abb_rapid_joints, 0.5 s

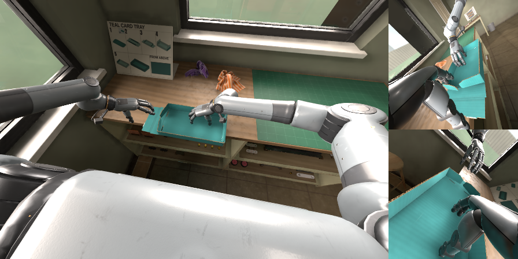R joints 66 39 -87 94 90 -34 -28, 512 45 818, 1 1 -100, 3 100 1, 83, tips 17 -4 123, 28 95 125, 6 96 124, -17 97 121. L joints 9 96 -35 107 149 -37 -84, 452 342 883, 12 -22 -97, -48 84 -25, 96, tips 17 13 122, 29 -106 123, 6 -107 125, -18 -107 121. Torso joints 685. Base. Head 10 60. Camera 113 11 1423, 49 9 -87, 17 -98 0
T_ROB_R: MoveAbsJ [65.9,38.8,-86.9,94.1,90.2,-34.1,-28.1], vmax, fine, tool0;
T_ROB_R: g_MoveTo 82.9;
T_ROB_R: Set_thumb [16.6,-3.7,123.3];
T_ROB_R: Set_index [28.0,95.4,125.0];
T_ROB_R: Set_middle [5.6,96.0,123.8];
T_ROB_R: Set_ring [-17.1,96.7,121.0];
T_ROB_L: MoveAbsJ [9.1,95.9,-34.8,107.1,149.0,-37.3,-84.2], vmax, fine, tool0;
T_ROB_L: g_MoveTo 96.0;
T_ROB_L: Set_thumb [16.8,12.9,121.9];
T_ROB_L: Set_index [29.1,-106.4,123.3];
T_ROB_L: Set_middle [5.6,-107.1,124.7];
T_ROB_L: Set_ring [-18.0,-107.3,121.2];
Set_torso [685.4];
Set_base [0.0,0.0,0.0];
Set_head [10.0,60.1];

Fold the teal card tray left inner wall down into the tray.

T_ROB_R: MoveAbsJ [65.6,38.2,-87.1,93.1,90.6,-34.5,-28.6], vmax, fine, tool0;
T_ROB_R: g_MoveTo 81.3;
T_ROB_R: Set_thumb [16.7,-2.3,123.5];
T_ROB_R: Set_index [27.9,95.5,125.0];
T_ROB_R: Set_middle [5.6,96.2,124.7];
T_ROB_R: Set_ring [-17.0,96.9,121.0];
T_ROB_L: MoveAbsJ [8.4,81.9,-28.6,89.4,147.7,-65.3,-99.2], vmax, fine, tool0;
T_ROB_L: Set_thumb [17.0,12.8,122.0];
T_ROB_L: Set_index [29.2,-106.0,122.9];
T_ROB_L: Set_middle [5.6,-107.2,124.7];
T_ROB_L: Set_ring [-17.6,-107.3,121.2];
Set_torso [683.6];
Set_head [9.9,60.0];
